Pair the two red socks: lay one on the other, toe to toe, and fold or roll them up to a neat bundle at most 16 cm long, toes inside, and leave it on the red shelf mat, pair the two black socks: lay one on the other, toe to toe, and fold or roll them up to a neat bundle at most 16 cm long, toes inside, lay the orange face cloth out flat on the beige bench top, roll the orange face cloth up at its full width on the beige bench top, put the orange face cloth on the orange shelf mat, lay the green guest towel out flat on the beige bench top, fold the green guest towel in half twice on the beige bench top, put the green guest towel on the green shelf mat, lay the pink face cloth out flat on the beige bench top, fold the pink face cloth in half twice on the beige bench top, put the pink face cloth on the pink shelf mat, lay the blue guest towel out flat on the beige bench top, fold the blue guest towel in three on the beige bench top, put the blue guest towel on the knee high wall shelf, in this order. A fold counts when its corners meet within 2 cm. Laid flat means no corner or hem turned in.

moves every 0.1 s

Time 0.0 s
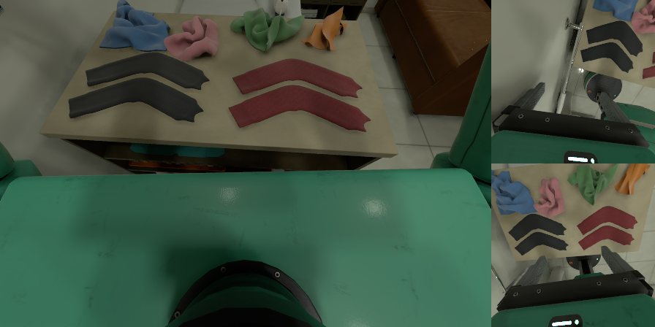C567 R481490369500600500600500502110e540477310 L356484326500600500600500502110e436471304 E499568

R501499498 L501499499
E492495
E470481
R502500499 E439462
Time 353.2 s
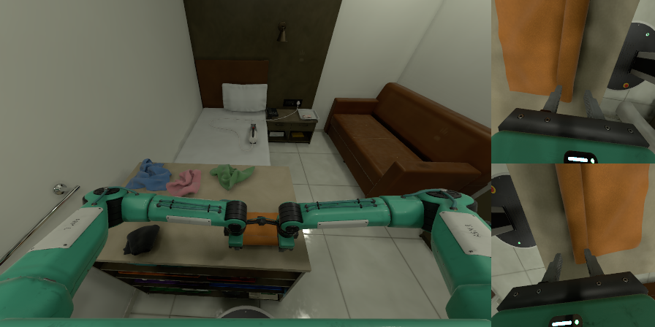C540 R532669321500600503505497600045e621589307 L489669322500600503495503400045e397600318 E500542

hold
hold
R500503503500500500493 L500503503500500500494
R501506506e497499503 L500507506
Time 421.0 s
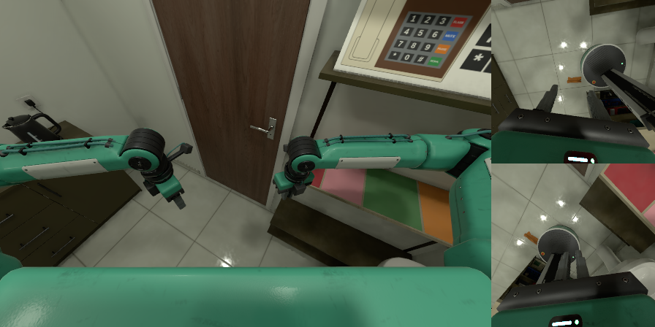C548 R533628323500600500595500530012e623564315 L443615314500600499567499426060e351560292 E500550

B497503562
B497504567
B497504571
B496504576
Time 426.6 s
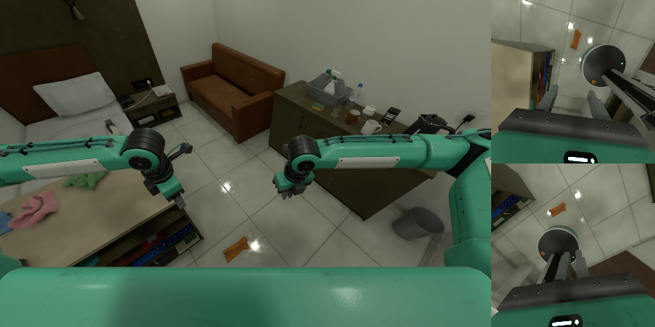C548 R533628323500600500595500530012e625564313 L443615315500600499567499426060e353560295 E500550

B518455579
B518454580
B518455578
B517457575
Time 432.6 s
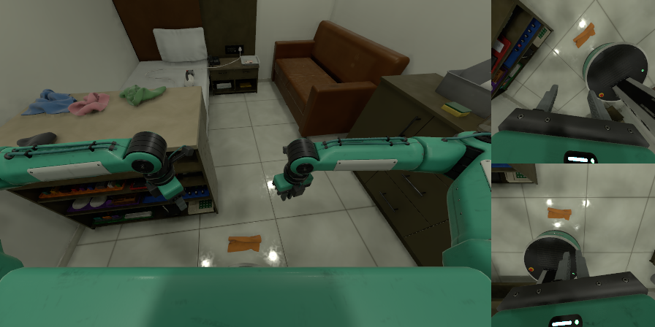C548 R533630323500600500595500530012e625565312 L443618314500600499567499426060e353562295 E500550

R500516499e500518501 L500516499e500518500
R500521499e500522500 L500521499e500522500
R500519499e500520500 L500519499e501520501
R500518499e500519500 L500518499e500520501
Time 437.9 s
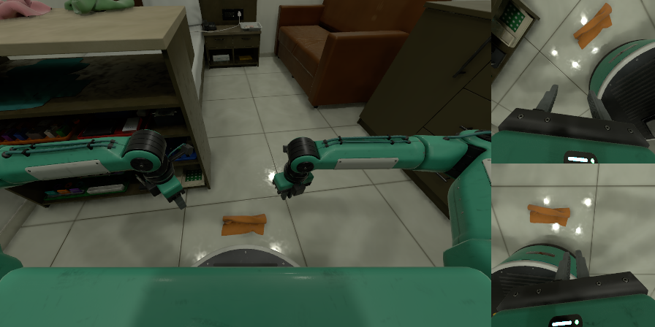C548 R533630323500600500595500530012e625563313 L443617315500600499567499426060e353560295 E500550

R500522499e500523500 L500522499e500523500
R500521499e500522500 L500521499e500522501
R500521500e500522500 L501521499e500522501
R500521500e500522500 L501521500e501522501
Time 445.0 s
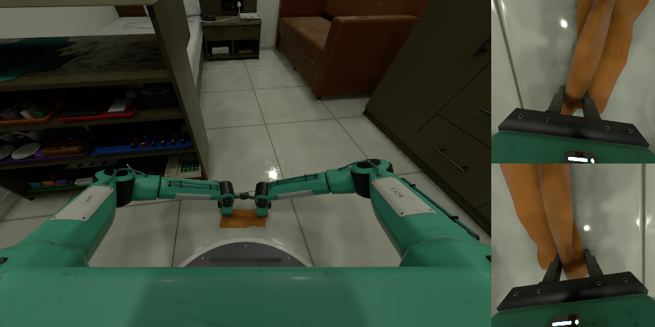C548 R516705340500600500501500600034e591598322 L476705341500600500499500400025e399603318 E500550

L500499501
hold
hold
R500499500500500500490 L500500500500500500490
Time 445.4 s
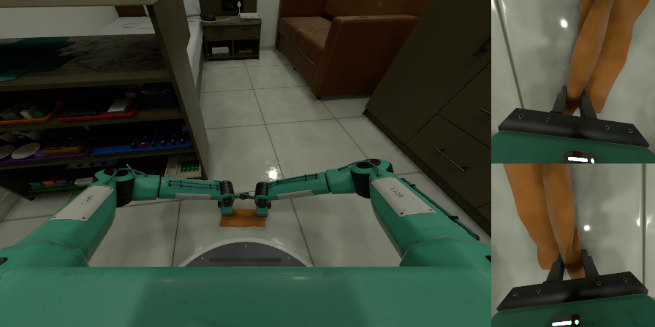C548 R516705340500600500501500600024e591598322 L476705341500600500499500400016e399603318 E500550

L500500500500500500490
R500499500500500500497
hold
R500499500500500500490 L500499500501500500492
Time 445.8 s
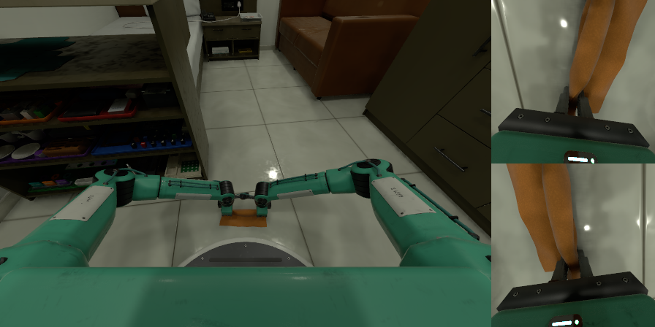C548 R516705340500600500501500600014e591598322 L476705341500600500499500400010e399604318 E500550

L500499500501500500492
hold
hold
R501500500501500500493 L499499500500500500495
R501500500501500500493 L499499500500500500495
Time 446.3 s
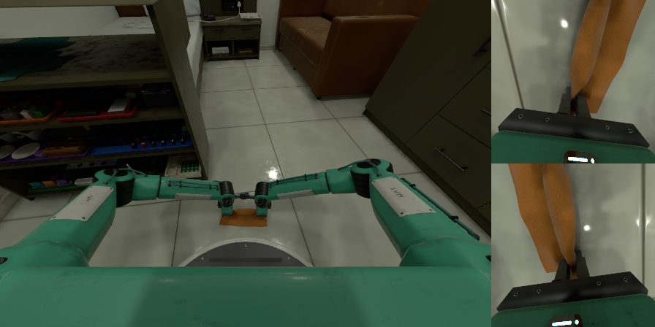C548 R516705340500600500501500600012e591598322 L476704341500600500499500400009e398603318 E500550

R500499500500500499494 L500500501500500500495
R500499500500500499494
R500500500500500500494 L500499500
hold
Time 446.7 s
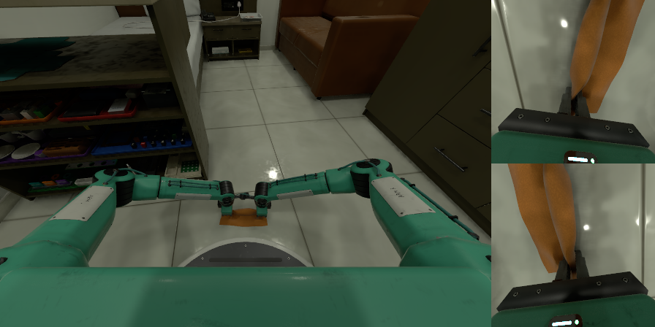C548 R516705340500600500501500600011e591598322 L476704341500600500499500400008e398603318 E500550

hold
hold
R500489500 L500489500
R500479500 L500479499
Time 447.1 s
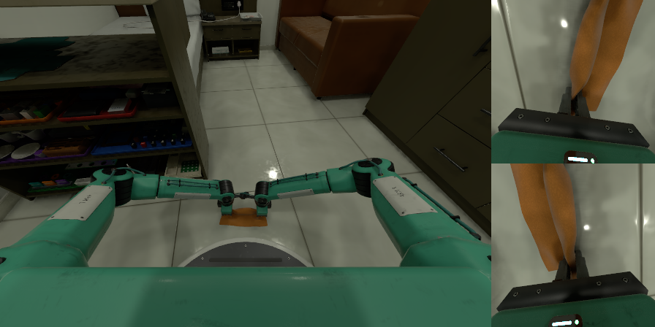C548 R516702340500600500501500600011e592597322 L476701341500600500499500400008e398603318 E500550

R500474501 L500475499
R500476500 L500476499
R500475500 L501475500
R500474500e505485504 L501475499
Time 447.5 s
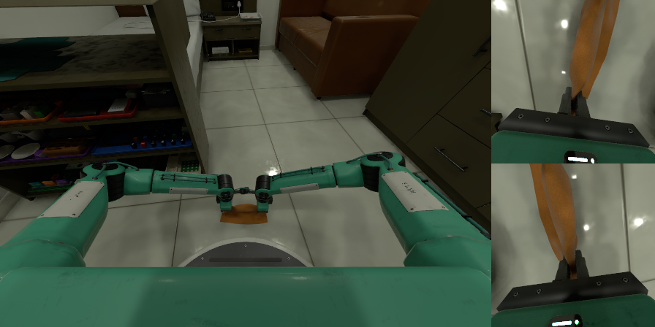C548 R516691340500600500501500600011e595592323 L476691341500600500499500400008e395598319 E500550

R500475500e504485504 L500475500
R500475501e505486503 L500475500
R500476500e505488503 L500476499
R500475500e505487503 L500475500
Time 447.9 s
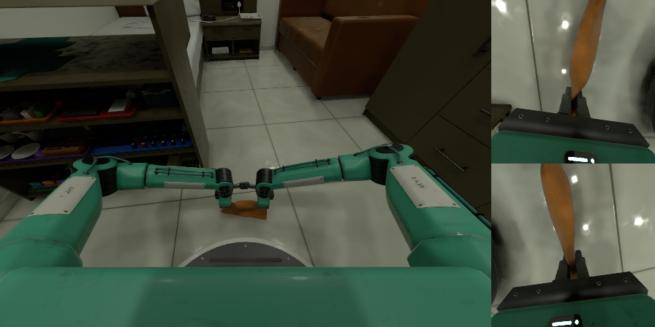C548 R516682340500600500501500600011e598586325 L476682341500600500499500400008e392593320 E500550

R500475500 L500475500
R499477500 L500476501
R500486500 L500486500
R500495500
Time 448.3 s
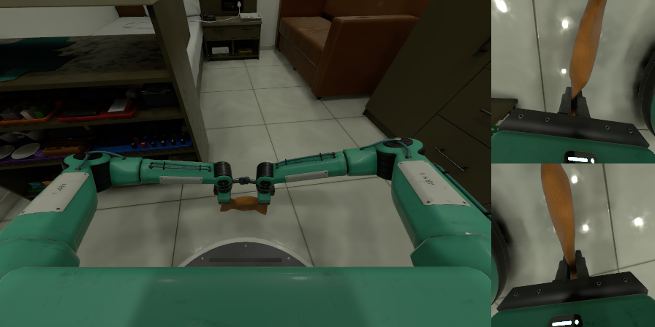C548 R516673340500600500501500600011e599581326 L476673341500600500499500400008e390589321 E500550

hold
hold
hold
hold
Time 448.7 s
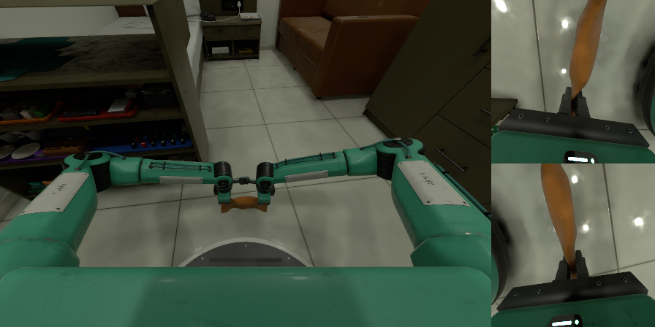C548 R516673340500600500501500600011e599581326 L476673341500600500499500400008e390589321 E500550

hold
hold
hold
hold
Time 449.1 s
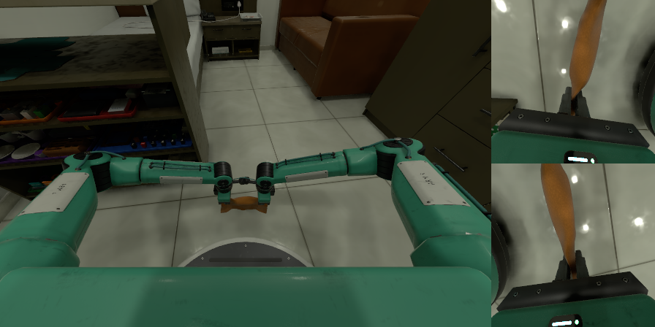C548 R516673340500600500501500600011e599581325 L476673341500600500499500400008e390589321 E500550

hold
hold
hold
hold
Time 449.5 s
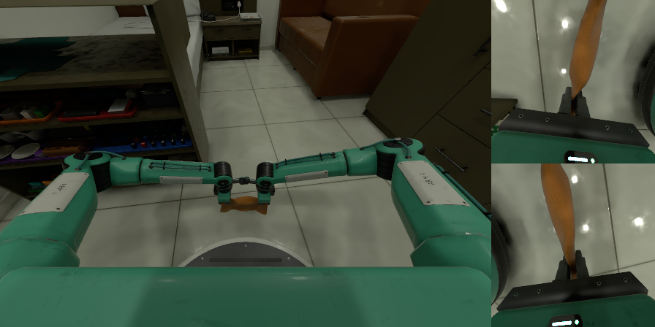C548 R516673340500600500501500600011e599581325 L476673341500600500499500400008e390589321 E500550

hold
hold
hold
R500482500 L500482500e498489503
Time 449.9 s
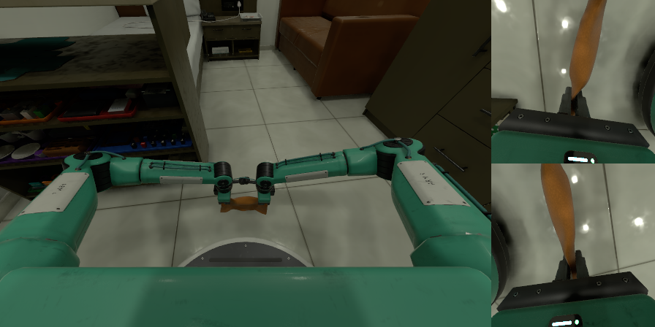C548 R516673340500600500501500600011e599581325 L476673341500600500499500400008e390589321 E500550

R500464499 L500464500e495480505
R500457500 L500457500e494478504
R499460499 L500460499e494481503
R499459500 L500459500e495480503
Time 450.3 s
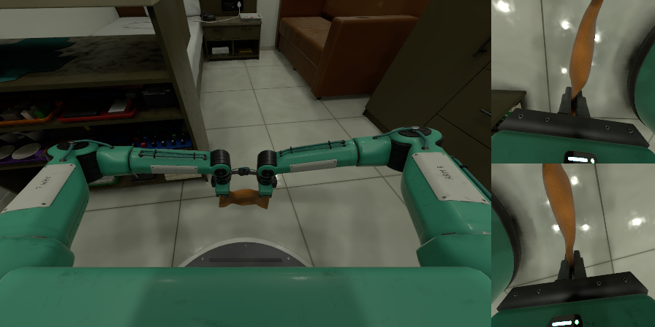C548 R515655340500600500501500600005e602572326 L476655341500600500499500400008e387580323 E500550

R500459500 L500459500e495480503
R500458500500500500490 L500458500
R500462499 L500462500
R500476499 L500476500
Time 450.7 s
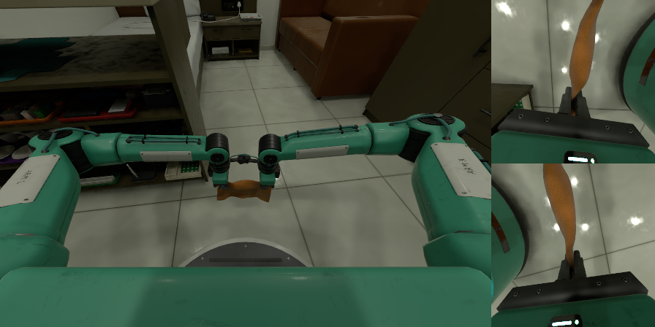C548 R515639340500600501501499600005e605563327 L476639341500600500499500400008e386572324 E500550

hold
L500499500
hold
R500499500
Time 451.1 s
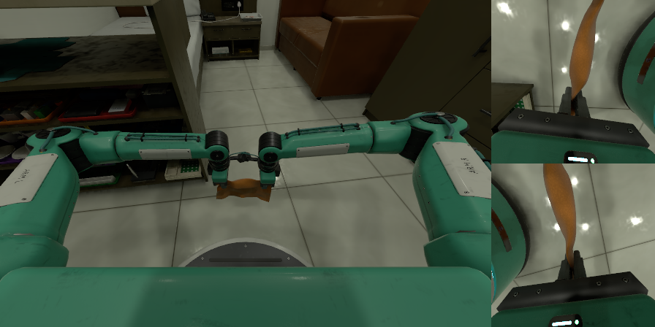C548 R515638340500600500501500600005e605562326 L476638341500600500499500400008e385570324 E500550

hold
hold
hold
hold
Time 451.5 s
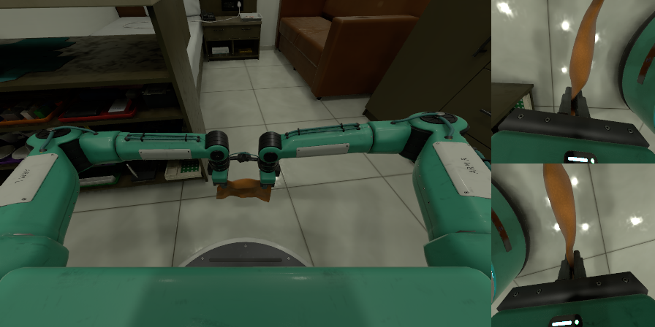C548 R515638340500600500501500600005e605562326 L476638341500600500499500400008e385571324 E500550

R500498500 L500498499
R500495500e498495501 L500495499
R500491500e499491501 L500491500e500491500
R500487499e499488500 L500488500e500487500
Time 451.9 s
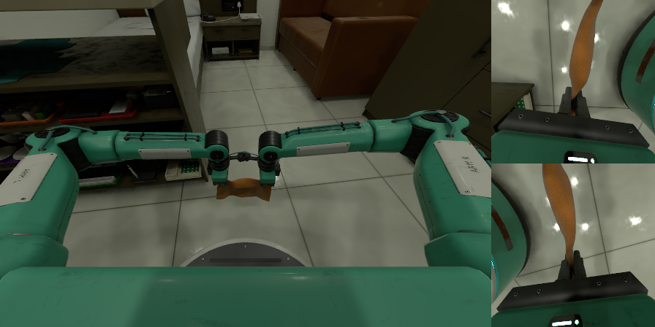C548 R515638340500600500501500600005e605562327 L476638341500600500499500400008e385571324 E500550

R500484499e500485500 L500484500e500484500
R500482500e500483500 L500481500e500482500
R500478500e500479500 L500477500e500479500
R500474500e500477500 L500474499e500477500
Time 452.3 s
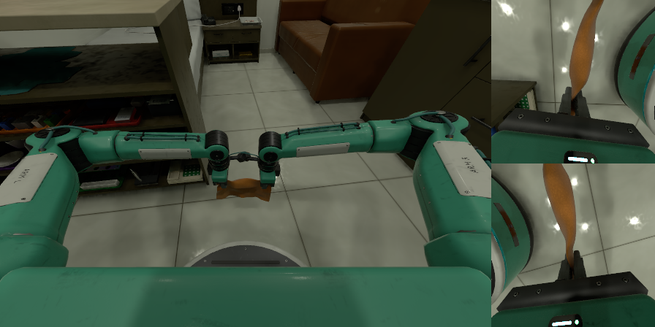C548 R515638340500600500501500600005e605563327 L476638341500600500499500400008e385571324 E500550

R500471500e500476500 L500472499e500476500
R500472499e500476500 L500472500e500476500
R500474499e500477500 L500474500e500477500
R501477499e500478500 L500477500e500478500
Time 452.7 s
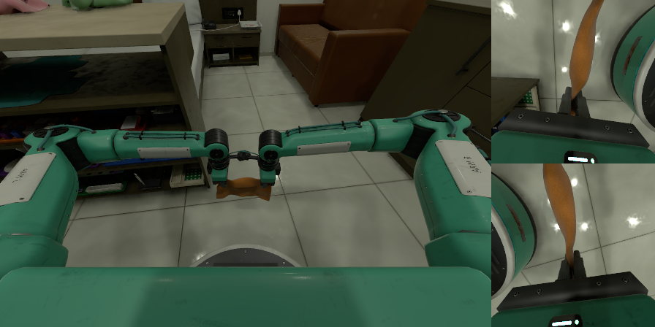C548 R515636340500600500501500600005e605562326 L476636341500600500499500400008e385571324 E500550

R500478500e499479500 L500478499e500478500
R500477500e499478500 L500476499e500477500
R500476499e499478500 L500476500e500477500
R500476499e500478500 L500476500e500478500
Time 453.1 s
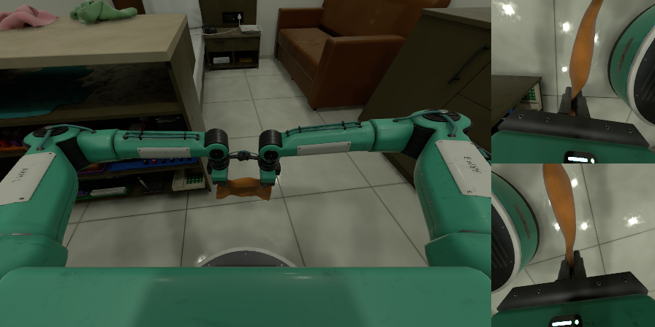C548 R515636340500600500501500600005e605562326 L476636341500600500499500400008e385571324 E500550

R500477499e499478500 L500477499e500478500
R500478500e499479500 L500478499e500479500
R500477500e499479500 L500477500e500479500
R500476499e500478500 L500476500e500478500
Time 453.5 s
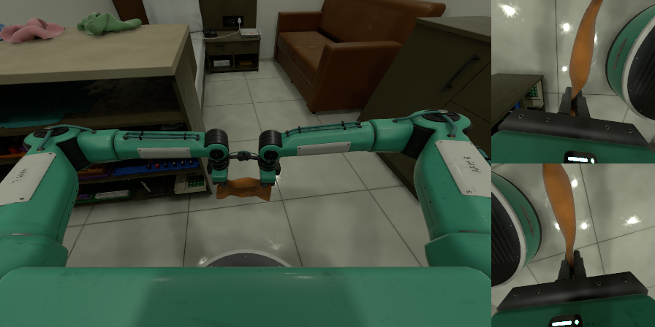C548 R515636340500600500501500600005e605562326 L476636341500600500499500400008e385571324 E500550

R500476499e500477500 L500476500e500477500
R500476500e499478500 L500476499e500478500
R500476500e499478500 L500476499e500478500
R500477499e499478500 L500476499e500478500
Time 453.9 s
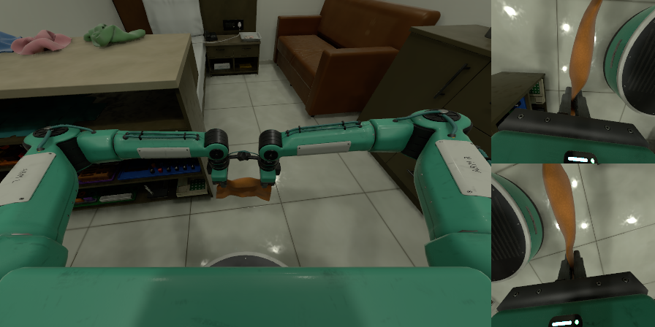C548 R515636340500600500501500600005e605562326 L476636341500600500499500400008e385571324 E500550

R500477499e499478500 L500477500e500478500
R500477499e499479500 L500478500e501478500
R500476499e500478500 L500476499e500477500
R500477500e500478500 L500476499e500478500
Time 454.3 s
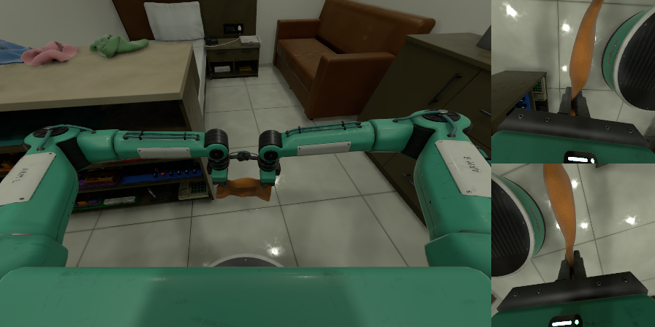C548 R515636340500600500501500600005e605562326 L476636341500600500499500400008e385571324 E500550

R500477500e499478500 L500477500e500478500
R500477499e499479500 L500478500e501478500
R500476499e500478500 L501476499e501478500
R500477499e500478500 L501476499e500478500
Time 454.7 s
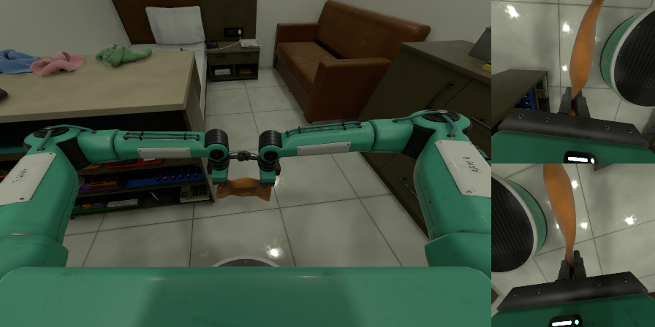C548 R515637340500600500501500600005e605562326 L476636341500600500499500400008e385571324 E500550

R500476500e500477500 L500476499e500477500
R500476500e499478500 L500477499e500477500
R500478499e499479500 L500479499e500479500
R500483499e499481500 L500482500e501481500
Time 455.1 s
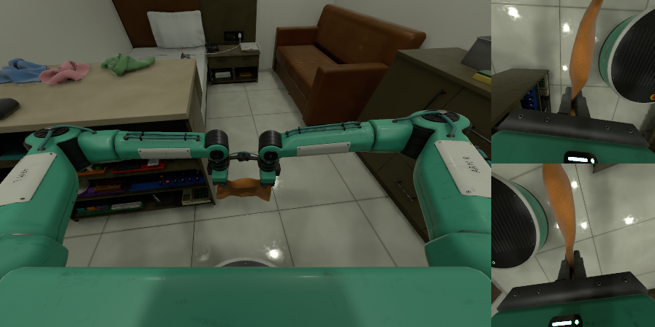C548 R515637340500600500501500600005e605561326 L476637341500600500499500400008e385570324 E500550

R500487499e499485500 L500486500e500485500
R500490500e499490500 L500490499e500490500
R501493500 L500494499
L500496500
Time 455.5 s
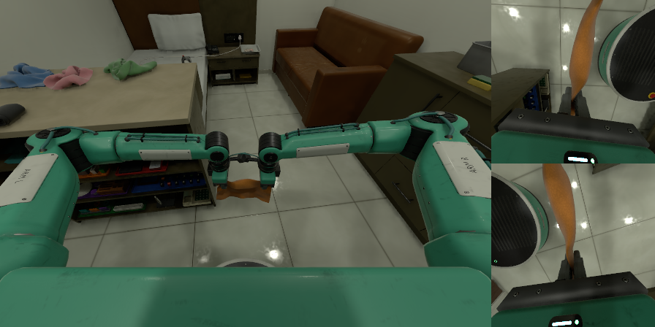C548 R516638340500600500501500600005e605562326 L476638341500600500499500400008e385570324 E500550

hold
hold
hold
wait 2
R500498499 L500498499
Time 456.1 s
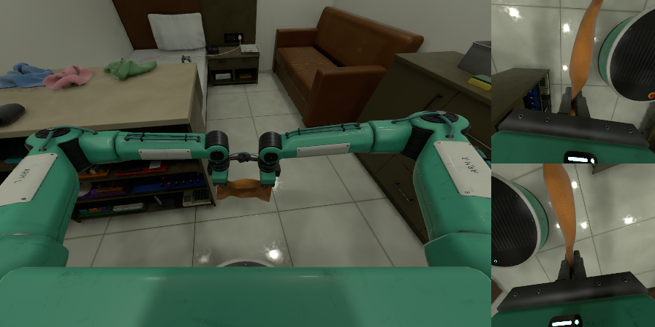C548 R516638340500600500501500600005e605561326 L476638341500600500499500400008e385570324 E500550

R500495499e499497501 L500495499e500497500
R500491499e499493501 L500492499e500493500
R500488499e499489500 L500488499e500489500
R500485499e499486500 L500484499e500485500
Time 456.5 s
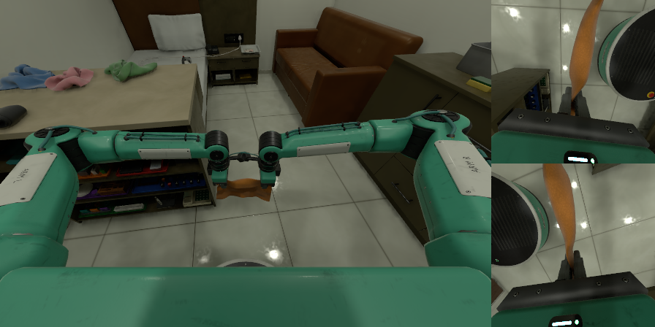C548 R516638340500600500501500600005e605561326 L476638341500600500499500400008e385570323 E500550

R500481499e499483500 L500481499e500482500
R500478499e499480500 L500478499e500480500
R500475500e499478500 L500475500e500478500
R500472500e500476500 L500472500e500476501
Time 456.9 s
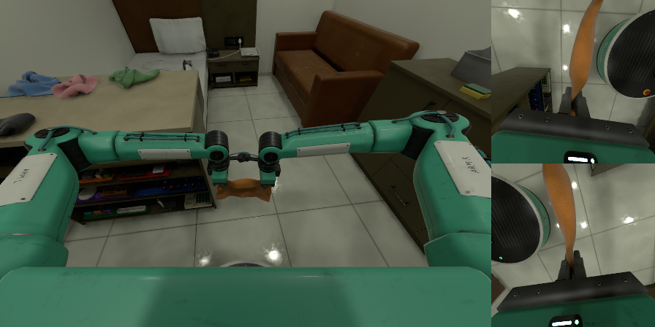C548 R516638340500600500501500600005e605561326 L476637341500600500499500400008e385570323 E500550

R500476499e500480500 L500476499e500479501
R500481499e499484500 L500481499e500483500
R500480499e499482500 L500480500e501482500
R500478499e499479500 L500478499e501479500
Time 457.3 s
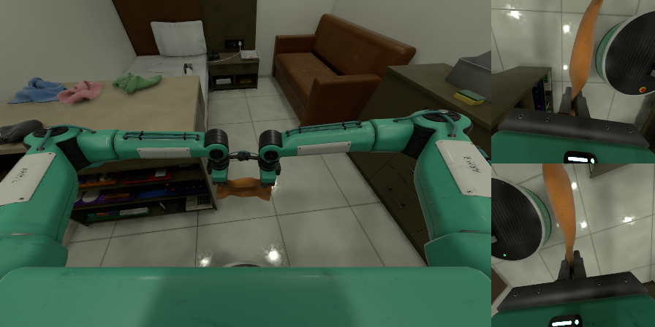C548 R516636340500600500501500600005e605561326 L476636341500600500499500400008e385569323 E500550

R500477499e499478500 L500476499e500478500
R500477499e499478500 L500476499e500478500
R500476499e499478500 L500477499e500478500
R500476499e499478500 L500477499e501478500
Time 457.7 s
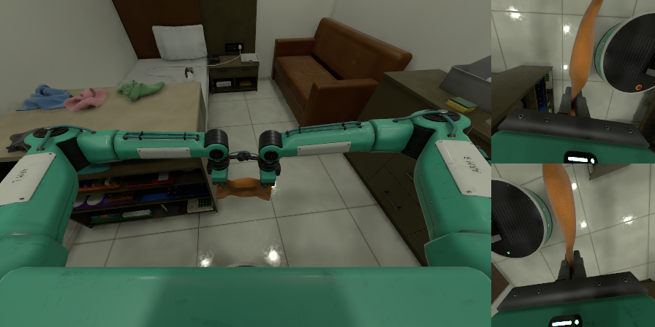C548 R516637340500600500501500600005e605559326 L476636341500600500499500400008e385568323 E500550

R500476499e499478500 L500476499e501477500
R500477499e499478500 L500476499e501477500
R500476499e499478500 L500476499e501478500
R500476499e499478500 L500476499e500478500
